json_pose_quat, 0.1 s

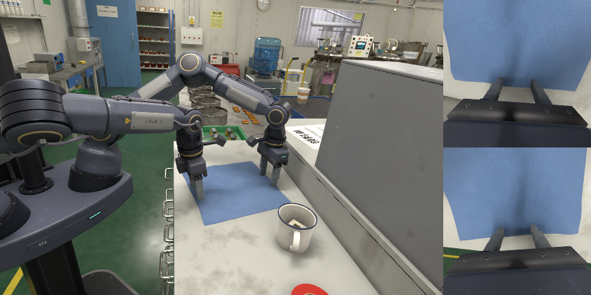R 397 265 17, 8 12 -99, 84 -55 0, 58. L 533 472 14, 0 -1 -100, -83 55 0, 59. Camera 790 -213 456, -50 75 -43, 82 57 6
{"right": {"position": [0.397, 0.265, 0.017], "rotation": [0.034, -0.877, -0.474, -0.063], "gripper": 0.058}, "left": {"position": [0.533, 0.472, 0.014], "rotation": [0.002, 0.474, -0.881, 0.003], "gripper": 0.059}}

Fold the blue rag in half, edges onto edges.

{"right": {"position": [0.396, 0.264, 0.017]}, "left": {"position": [0.532, 0.472, 0.015], "rotation": [0.000, 0.474, -0.881, 0.002]}}
